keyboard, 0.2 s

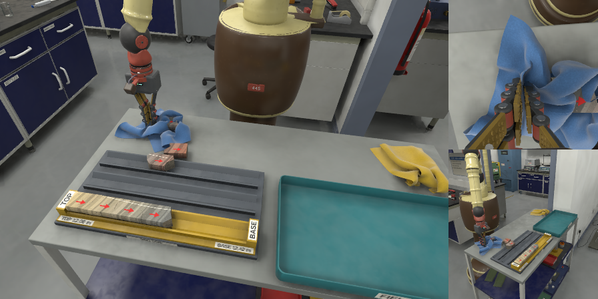R -232 558 759, 0 100 0, 98 0 -19, 3. Base. Camera 583, 2 67 74, 100 -3 0

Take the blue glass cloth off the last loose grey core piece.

> d1 r9 s1 x3
